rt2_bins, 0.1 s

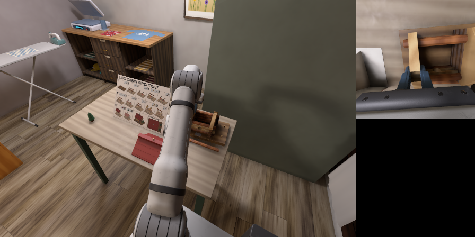R 294 -657 144, 0 0 -100, -99 -16 0, 19. Base. Head -59 42. Camera -34 78 793, 38 -64 -67, -86 -51 0

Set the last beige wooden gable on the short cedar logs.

0 128 128 128 128 128 128 178 128 128 128 128 128
